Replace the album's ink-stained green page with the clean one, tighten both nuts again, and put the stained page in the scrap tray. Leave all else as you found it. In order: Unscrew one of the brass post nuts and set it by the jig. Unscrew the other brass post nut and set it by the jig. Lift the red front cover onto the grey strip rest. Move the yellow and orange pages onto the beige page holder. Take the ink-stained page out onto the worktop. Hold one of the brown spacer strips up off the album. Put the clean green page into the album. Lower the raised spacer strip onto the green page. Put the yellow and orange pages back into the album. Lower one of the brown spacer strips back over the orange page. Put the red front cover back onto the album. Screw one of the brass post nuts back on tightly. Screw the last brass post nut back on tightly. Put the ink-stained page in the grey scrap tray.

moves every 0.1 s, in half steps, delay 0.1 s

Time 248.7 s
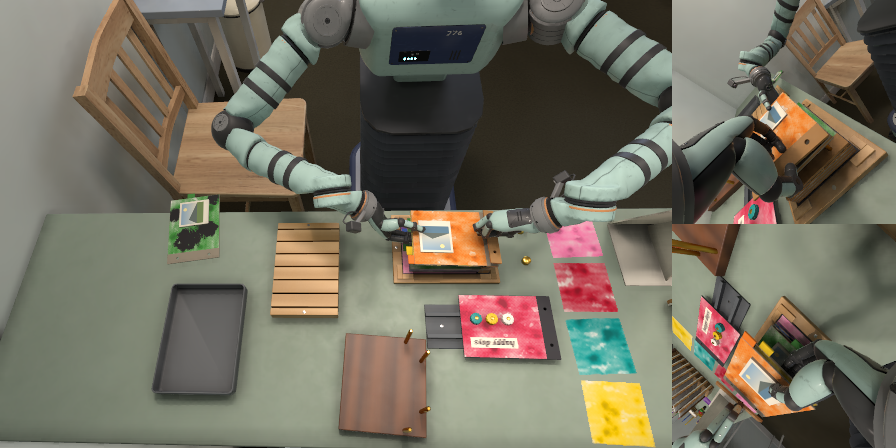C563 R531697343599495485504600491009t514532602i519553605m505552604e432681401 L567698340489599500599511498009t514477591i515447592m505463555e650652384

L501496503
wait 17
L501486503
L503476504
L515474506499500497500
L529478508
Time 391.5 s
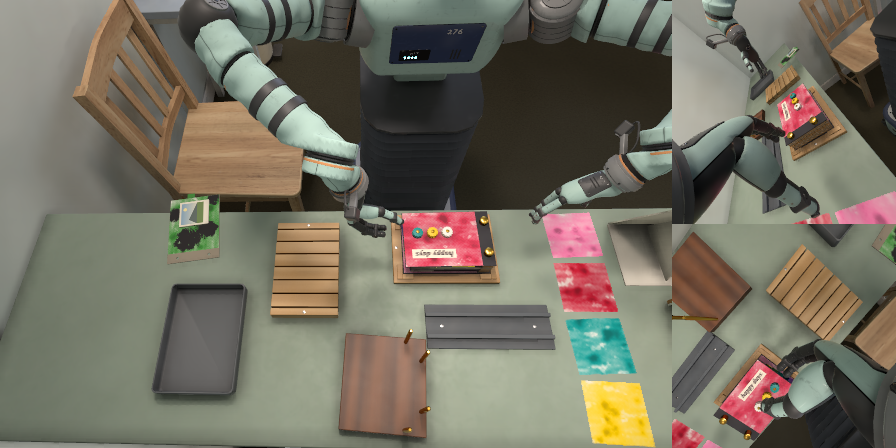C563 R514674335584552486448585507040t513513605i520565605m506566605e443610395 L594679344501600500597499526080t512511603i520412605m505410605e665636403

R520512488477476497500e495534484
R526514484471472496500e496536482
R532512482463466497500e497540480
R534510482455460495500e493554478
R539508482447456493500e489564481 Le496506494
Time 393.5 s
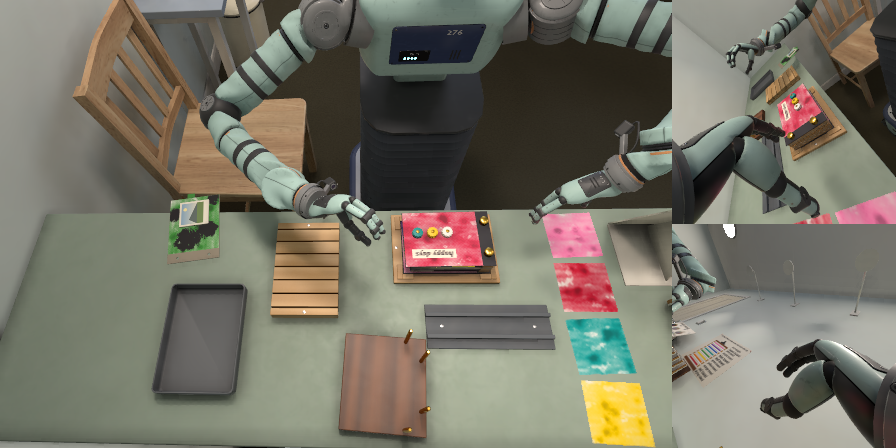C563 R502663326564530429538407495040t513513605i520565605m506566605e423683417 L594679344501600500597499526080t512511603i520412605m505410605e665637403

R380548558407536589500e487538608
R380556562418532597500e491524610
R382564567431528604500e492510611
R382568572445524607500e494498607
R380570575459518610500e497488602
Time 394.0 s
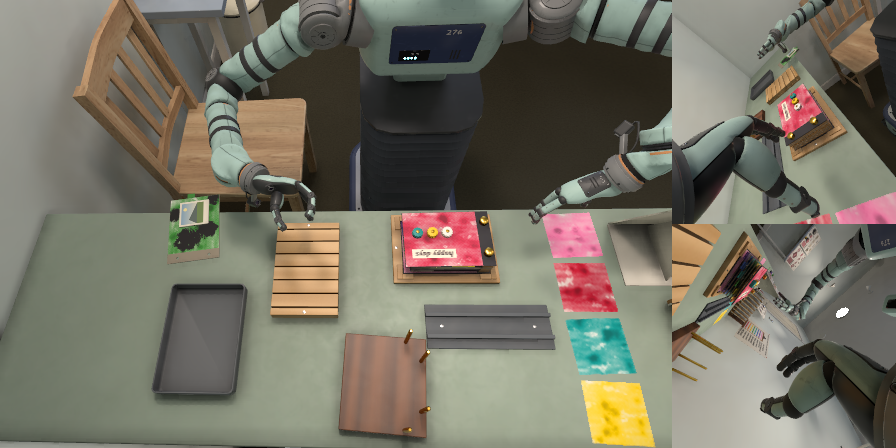C563 R468676342527493404595485528040t513513605i520565605m506566605e420692448 L594679344501600500597499526080t512511603i520412605m505410605e665637403

R381566578472512607500e500478597
R382558581483508604500e502470589
R385550583494504598500e502464580
R392538584503502589500e505464570
R399528583509500579500e506464562
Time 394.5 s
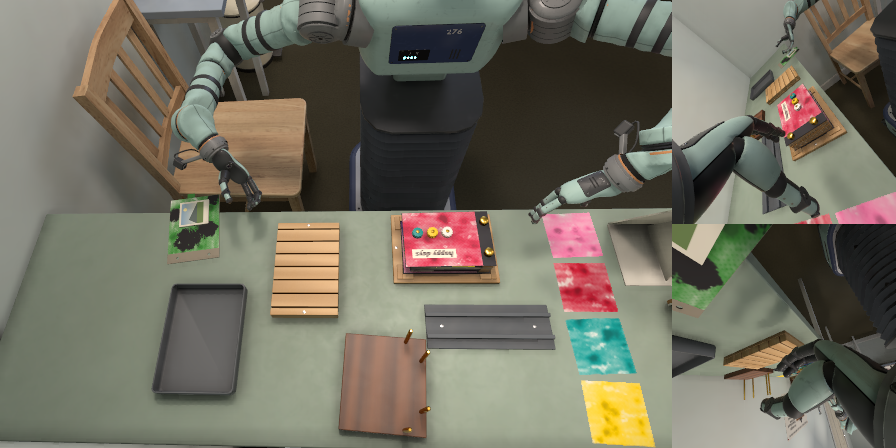C563 R435694363526494404563577513040t513513605i520565605m506566605e420686474 L594679344501600500597499525080t512511603i520412605m505410605e665637403

R408518578513498570500e505462552
R421508570516498560500e504466540
R435502561516498548500e504470531
R448498549513498536500e503474524
R463496537511500526500e502482517
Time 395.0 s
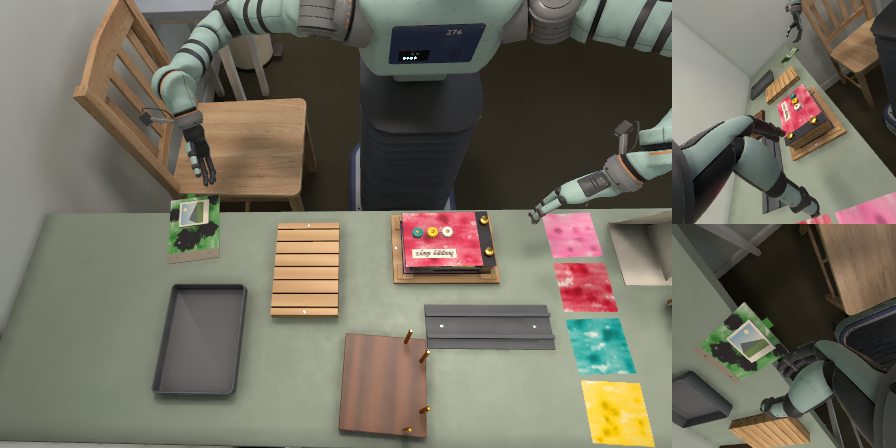C563 R411700383524521405507597523040t513513605i520565605m506566605e422677489 L594679344501600500597499525080t512511603i520412605m505410605e665637402

R478496525507500517500e502490510
R492498512
hold
R500496500
hold
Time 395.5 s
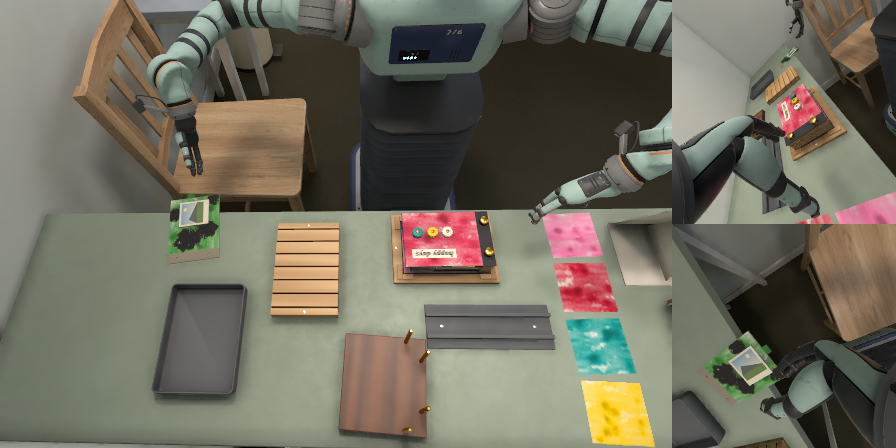C563 R405700389521529407494596529040t513513605i520565605m506566605e423674492 L594679344501600500597499526080t512511603i520412605m505410605e665637402

hold
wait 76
R502510501
R503526499
R502538496
R503546495502500501500
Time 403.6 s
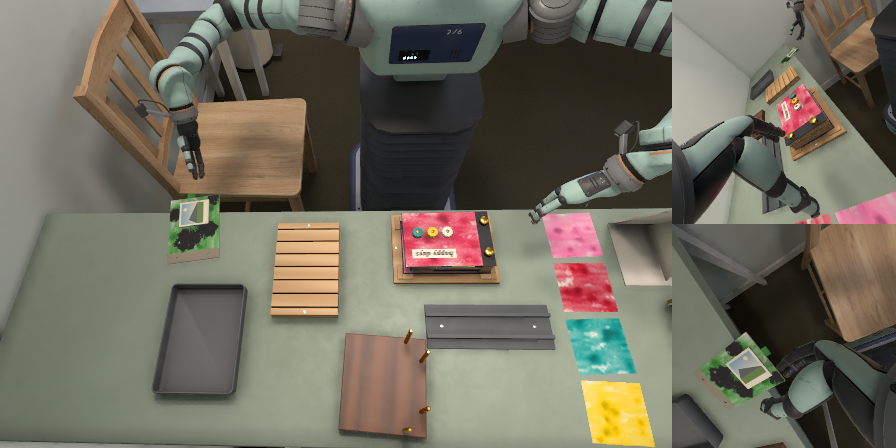C563 R405704388521529407494596529040t513513605i520565605m506566605e423675491 L594679344501600500597499526080t512511603i520412605m505410605e665637402

R502550492
R502546488499502502500t500502500m500499500
R504532479496502500500t500501500i500499500m500498500
R506516471494500499500t500502500i500498500m500497500
R504506466492500498500t500505499
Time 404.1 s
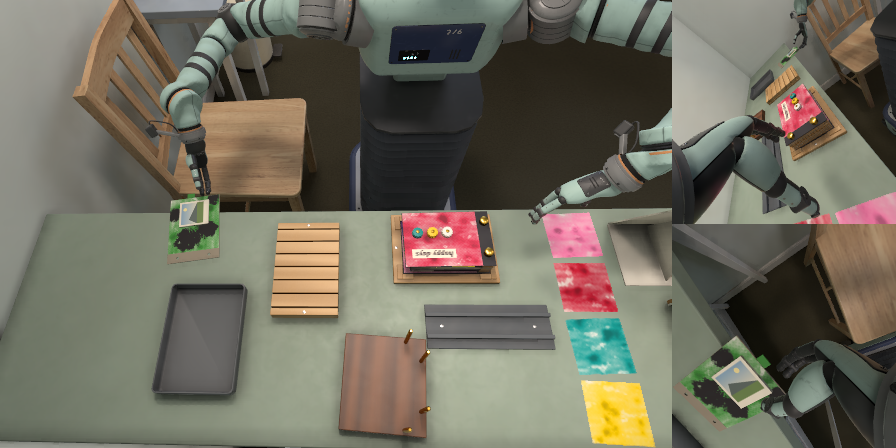C563 R406716383521528406494596527039t513514605i520565605m506565605e424682488 L594679344501600500597499526080t512511603i520412605m505410605e665637402

R504502466490500497500t500503500i500498500m500498500
R504500475488500498500t500501500i500499500
R503498486484500496500t500505499i500497499m500497499
R502496496480502494500t500502500i500498500m500498500
R501496503479502496500t500505500i500496500m500495500
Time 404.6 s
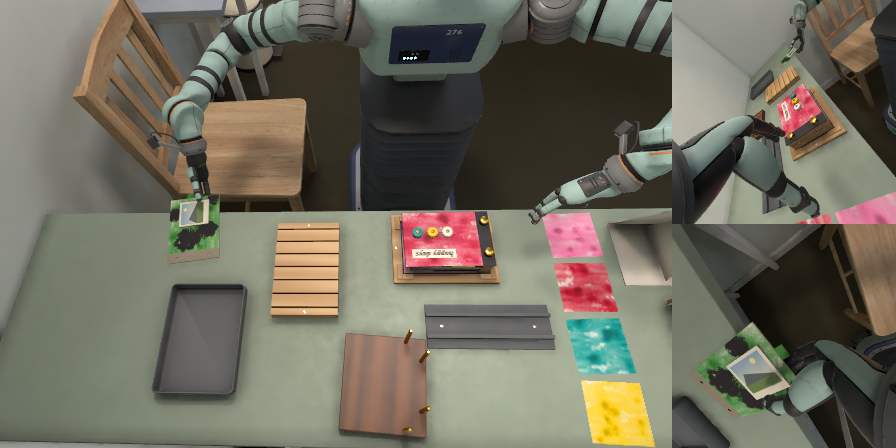C563 R406717376522516404497599515031t513519604i520562605m506561605e425688483 L594679344501600500597499526080t512511603i520412605m505410605e665637403

R501496503481500497500e526534502
R501498503484500496500t500504500i500496500m500495500
R501498503t500504500i500496500m500495500
Rt500504500i500496500m500495500
Rt500504500i500496500m500495500
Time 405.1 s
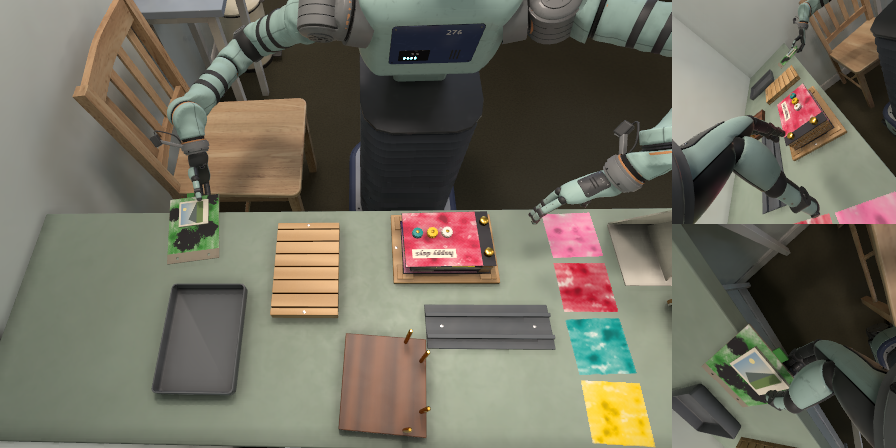C563 R406716376521502402500600502020t513524605i520557605m506555605e431695485 L594679344501600500597499526080t512511603i520412605m505410605e665637402

Rt499504500i500496500m500495500
Rt499504500i500496500m500494500
Rt500504500i500495500m500494500
Rt500505500i500495500m500494500
Rt500505500i500495500m500494500
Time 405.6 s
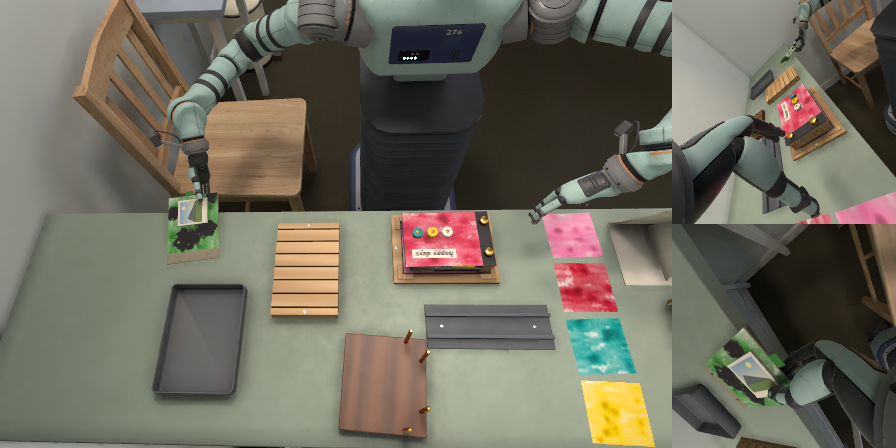C563 R406716376521503402500600503007t513529605i520550605m506548606e431695485 L594679344501600500597499526080t512511603i520412605m505410605e665637402

Rt500502500i500495500m500499499
Rt500503499i500499500m499497499
Rt501510496i499497498m499494496
Rt502516494i499495498m499491496
Rt502517493i499493497m499491495
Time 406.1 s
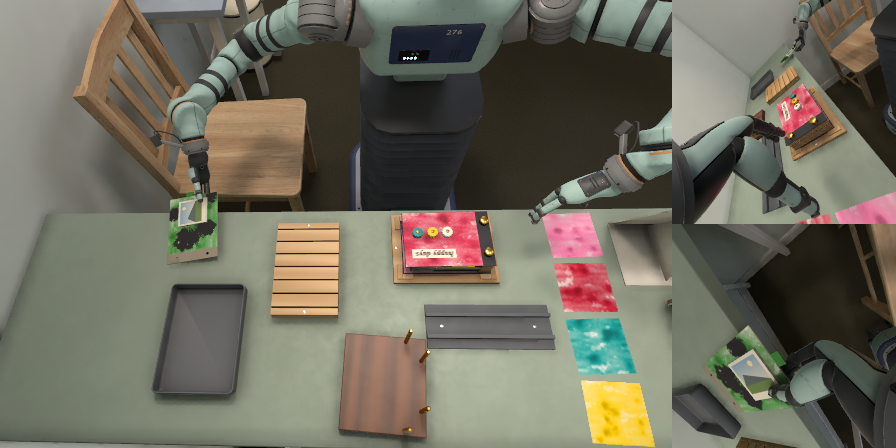C563 R406716376521503402500600503003t513531604i520547605m505545606e431695485 L594679344501600500597499526080t512511603i520412605m505410605e665637402

R502496501
Ri498493497
hold
Rt501515494
hold
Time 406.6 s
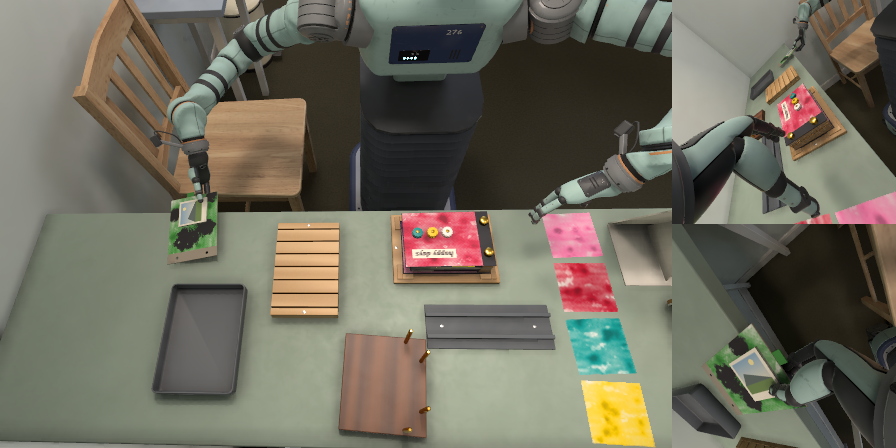C563 R407716376521503402500600503002t513532604i519547605m505545606e431695485 L594679344501600500597499526080t512511603i520412605m505410605e665637402

hold
hold
R502488501
R503478499503500499500
R501466498505500498500
R499458497
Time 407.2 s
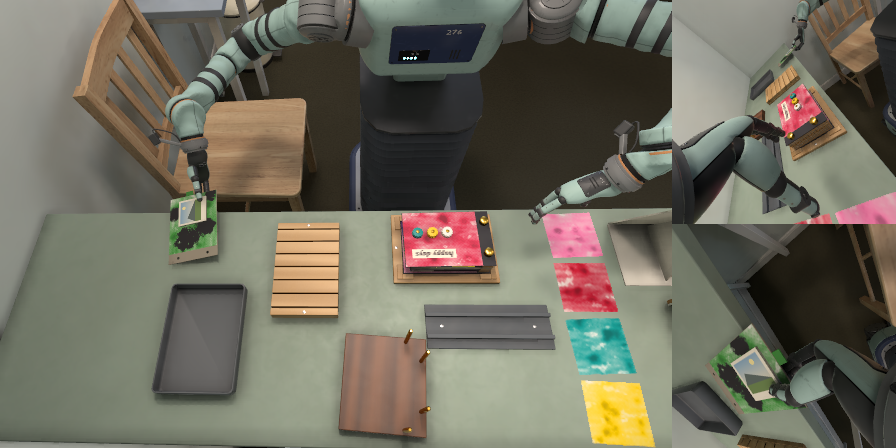C563 R407714376521504402500600504002t513532604i519547605m505545605e430694485 L594679344501600500597499526080t512511603i520412605m505410605e665637402

R502452492503498499500
R505446487503498499500
R505448487502500501500
R504454488502500501500
R504464493
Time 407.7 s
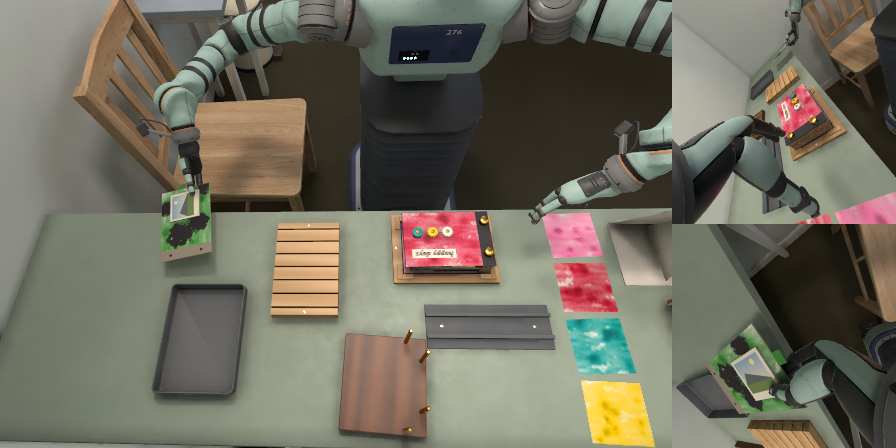C563 R407701373522507403500600507002t513532604i519547605m505545605e424687482 L594679344501600500597499526080t512511603i520412605m505410605e665637402

R505476496t500515494i499492497
R503488499
hold
hold
hold
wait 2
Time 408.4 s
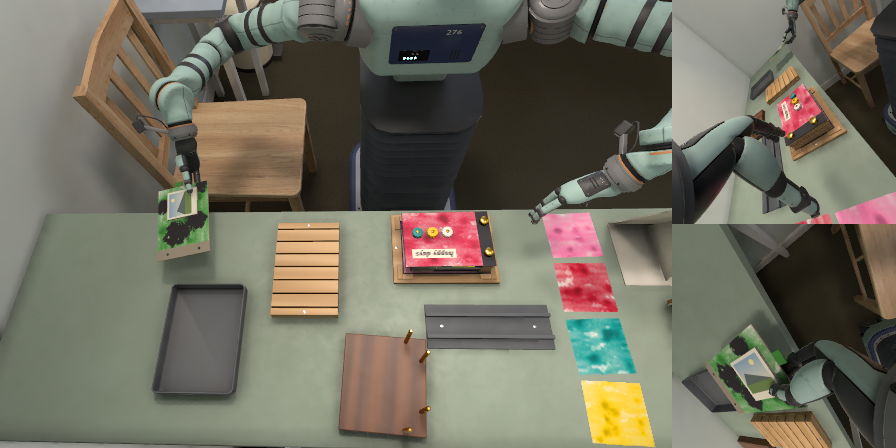C563 R408697372522507403501600508002t513532604i520547605m505545605e422685481 L594679344501600500597499526080t512511603i520412605m505410605e665637403

hold
hold
hold
hold
hold
hold
Rt499515494m500492496
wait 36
R504496493502502501500
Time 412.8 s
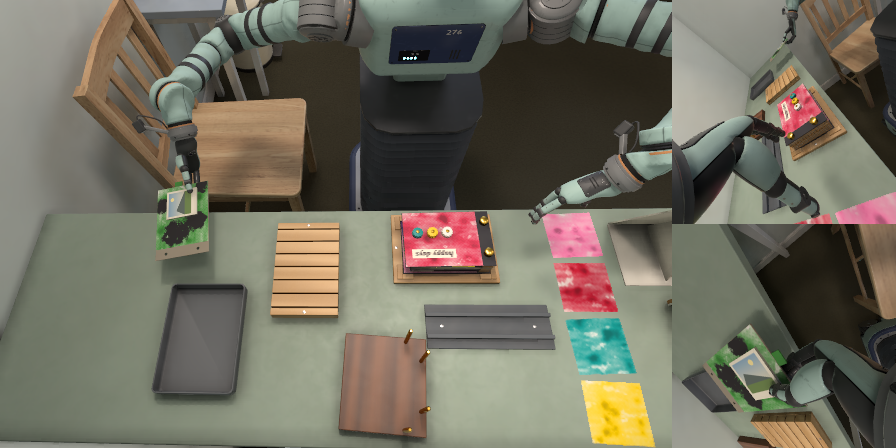C563 R408697372522507403501600508002t513532604i520547605m506545605e422685481 L594679344501600500597499526080t512511603i520412605m505410605e665637403

R507496481
R517496464503502504500e487502464
R523496447504504506500e482500448
R528494433505506507500e476492434
R532496424508506506500e474488424
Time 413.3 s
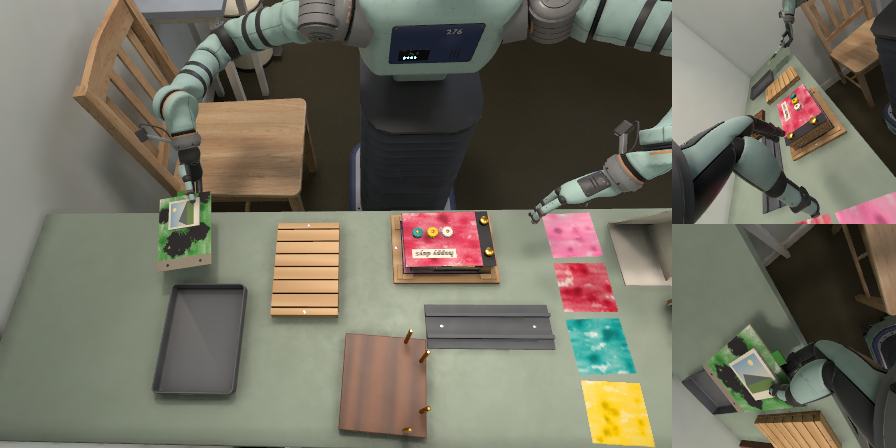C563 R411697363520510403498599510002t513532604i520547605m506545606e419685474 L594679344501600500597499526080t512511603i520412605m505410605e665637403

R534496421508508506500e476484416
R534494421507508508500e482482412
R534494421507506508500e487482408
R531494422508506506500e493482404
R529498423508506506500e502486404
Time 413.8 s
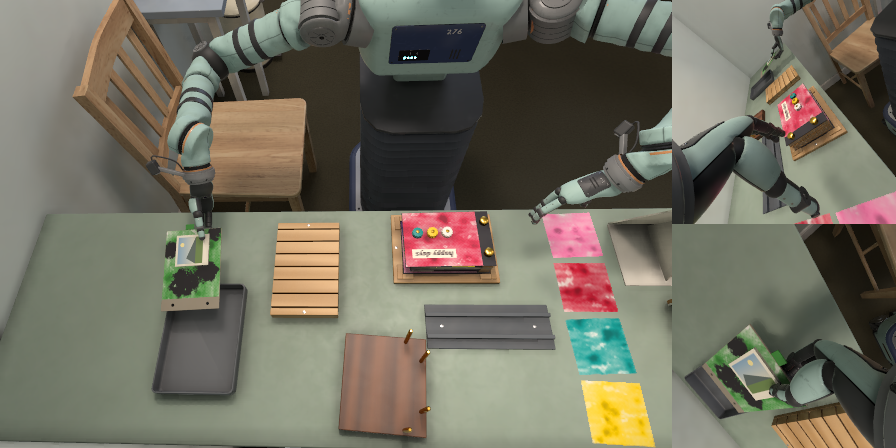C563 R419697341513518403492598517002t513532604i520547605m506545606e414680451 L594679344501600500597499526080t512511603i520412605m505410605e665637403

R522500426509504505500e509486408
R513504430512502504500e515490411
R508506432512502502500
R506508436513502500500
R503508441512500499500
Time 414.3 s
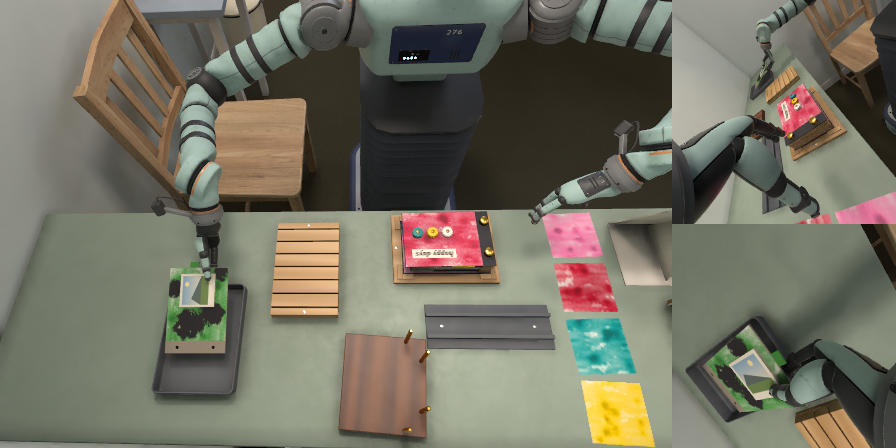C563 R424699320508528404489596527002t512532604i520547605m506545606e416677427 L594679344501600500597499526080t512511603i520412605m505410605e665637403

R501508454509500500500
R500508466507500499500
R501508476504500500500
R502508483504500502500
R502506488
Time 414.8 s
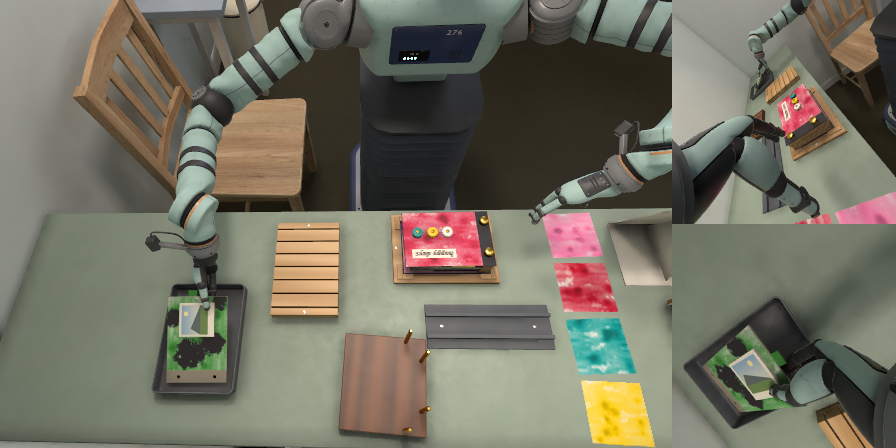C563 R424703307508536407490593535002t512532604i520547605m506545606e422675412 L594679344501600500597499526080t512511603i520412605m505410605e665637403

R501504489503500499500
hold
R502498501
hold
Rt501515494
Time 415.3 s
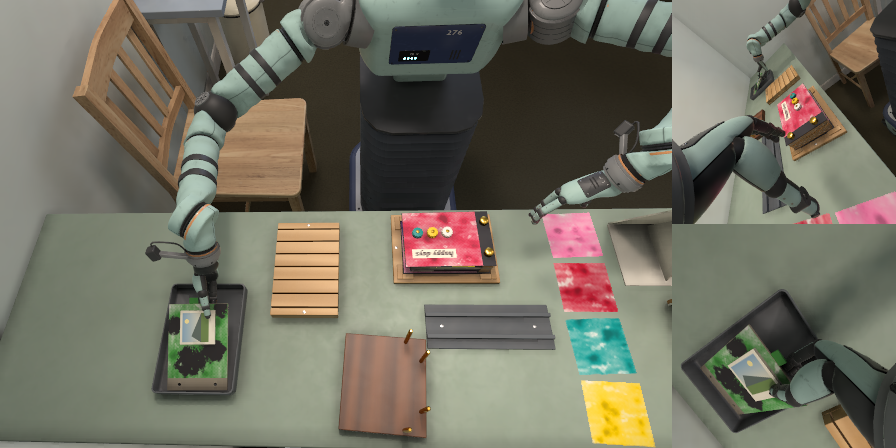C563 R424705305508538408490592537002t512532604i520547605m506545606e424675409 L594679344501600500597499526080t512511603i520412605m505410605e665637403

hold
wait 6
Rt500508497i499496498m499495498
Rt500501500i500499500m500499500
Rt500499500i500501500m500501500
Rt500499500i500502500m500502500
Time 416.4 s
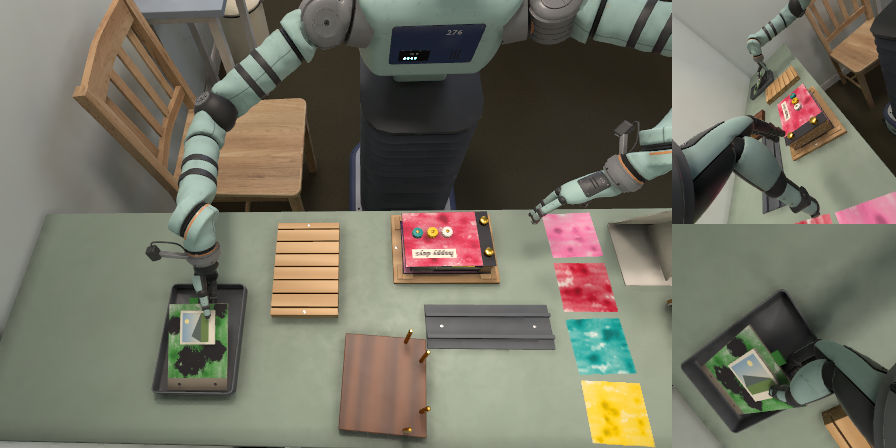C563 R424705305508538408490592537004t513531605i520548605m506546606e424675409 L594679344501600500597499526080t512511603i520412605m505410605e665637403

Rt500499500i500502500m500502500
Rt500498500i500503500m500503500
Rt500497500i500503500
Rt500498500i500502500
hold
Ri500499500
R502496501503500499500t500496500i500503500m500506499
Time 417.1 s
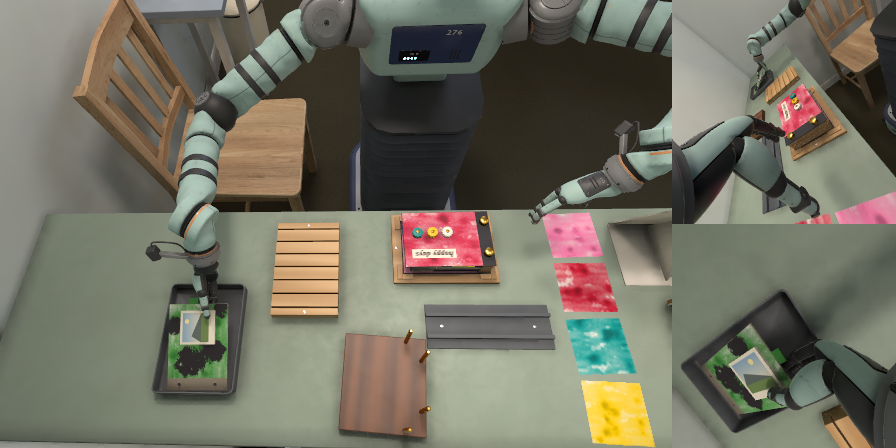C563 R424705305508538408490592537011t512528605i520552605m506550606e424675409 L594679344501600500597499526080t512511603i520412605m505410605e665637403

R501492498510502498500t500493500i500506500m500509499
R502486496515504497500t500496500i500503500m499505500
R503486495518504496500t500493500i500507500m499507500
R503486495518504496500t500497500i500503500m499503500
R503488495518504496500t500492500i500508500m500508500
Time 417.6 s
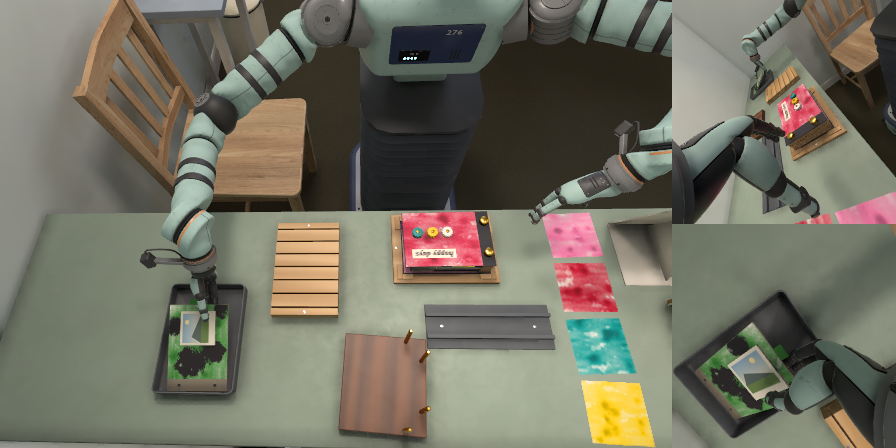C563 R424703304507549413493587548025t512521605i520558605m505559605e426671404 L594679344501600500597499526080t512511603i520412605m505410605e665637403

R504492493519502498500t500497500i500502500m500502500
R504496493518502500500t500492500i500507500m500506500
R502498492517500502500t500497500i500502500m500502500
R502500492517500502500t500492500i500507500m500507500
R504496497514500503500t500497500i500502500m500502500
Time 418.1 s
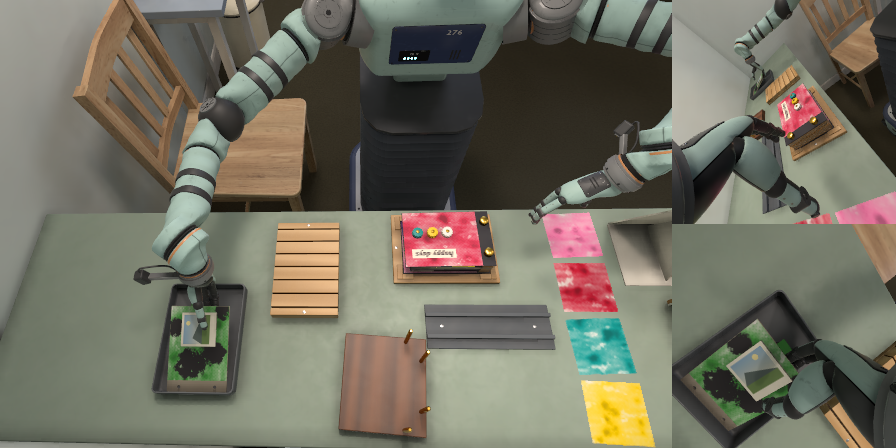C563 R425703301507563422495578563039t512514605i520565605m505565605e432664394 L594679344501600500597499526080t512511603i520412605m505410605e665637403

R503496508510500503500t501493500i500507500m500507500
R501496516t501489500i500510500m500511500
R501496525502500501500t500484500i500515500m500516500
R501498528t500483499i500516499m500517500
R501498525
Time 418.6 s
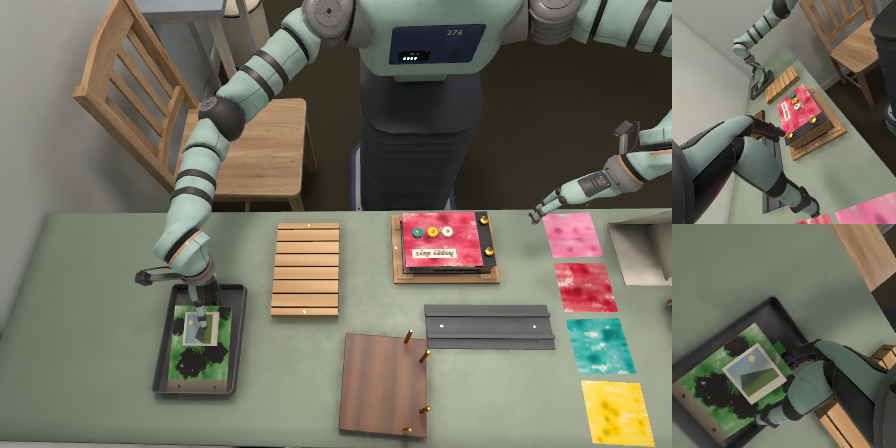C563 R425704304506568427494573568070t513498605i520581606m506581606e433662392 L594679344501600500597499526080t512511603i520412605m505410605e665637403

R502496519i500505499
R502496510t500497499
hold
hold
hold
hold
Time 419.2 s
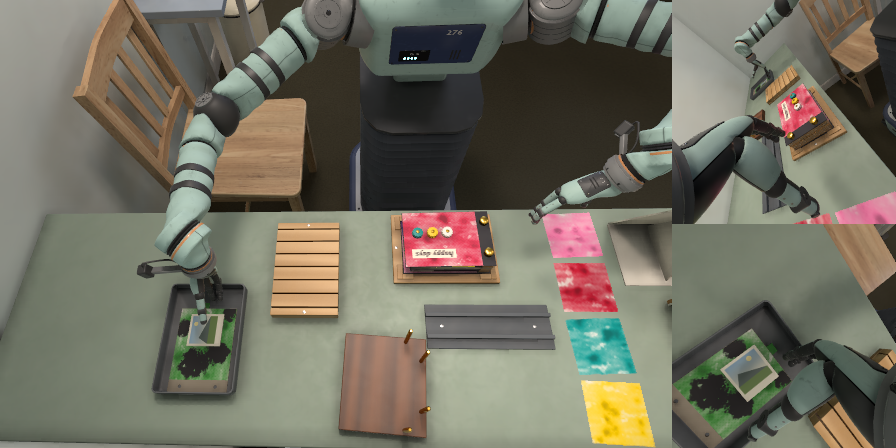C563 R425704307506568427494573568081t513489603i520589604m506589606e430663396 L594679344501600500597499526080t512511603i520412605m505410605e665637403

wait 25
R502494505
R502484514
R500470522496502498500
R499456533495500497500
R501448541494500499500
R502446544494500499500
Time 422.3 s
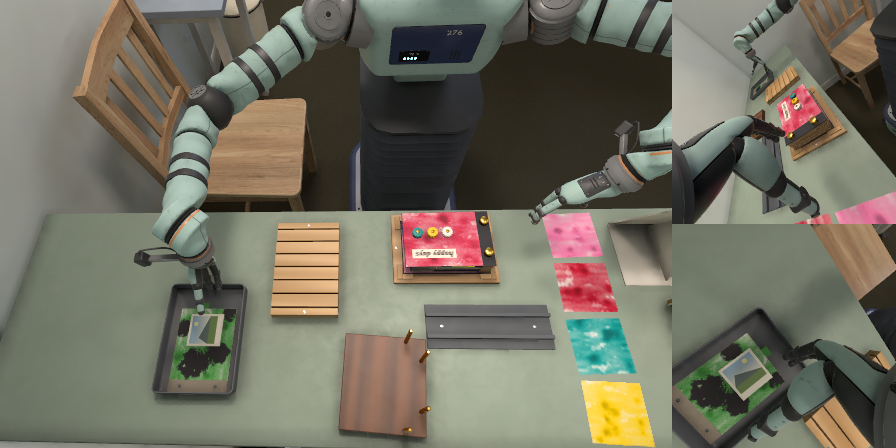C563 R425698311506566425495575566081t513489603i520589604m506589606e425661401 L594679344501600500597499525080t512511603i520412605m505410605e665637403

R502446544495500497500
R502444548492500498500
R501440555488498498500
R500440556486498497500
R499444554486500497500
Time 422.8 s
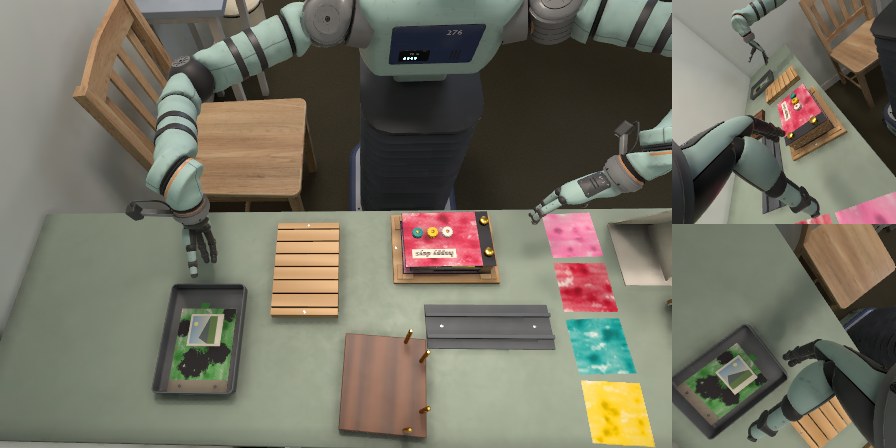C563 R425683324506559420495580559081t513489603i520589604m506589606e416655415 L594679344501600500597499525080t512511603i520412605m505410605e665637403

R501456541489500499500e485488537
R501472528494500499500
R500486513
hold
hold
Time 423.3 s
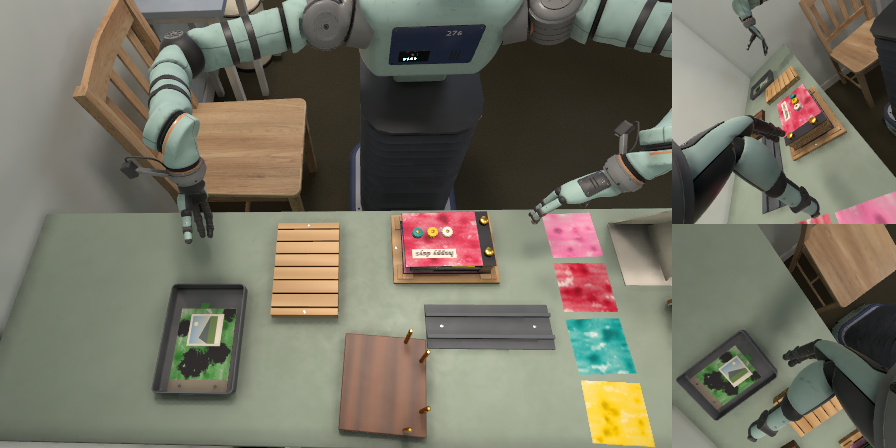C563 R425674333507552415496585552081t513489603i520589604m506589606e412651426 L594679344501600500597499525080t512511603i520412605m505410605e665637403

hold
hold
hold
hold
hold
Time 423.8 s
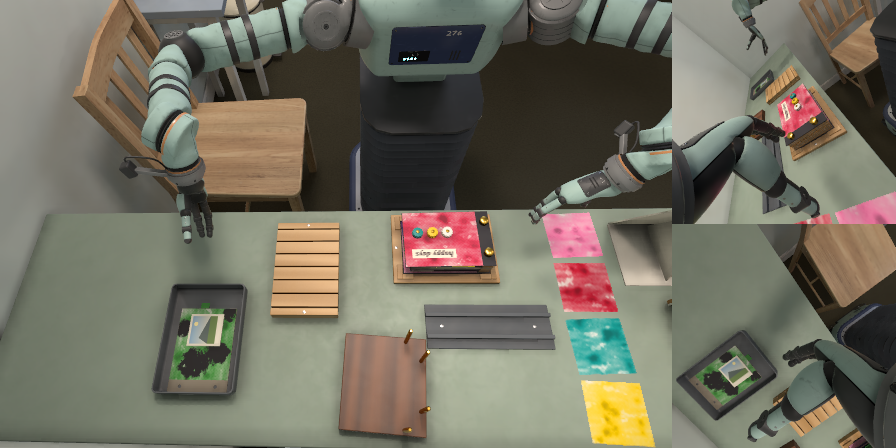C563 R425674333507553415496585552081t513489603i520589604m506589606e412651426 L594679344501600500597499526080t512511603i520412605m505410605e665637403

hold
hold
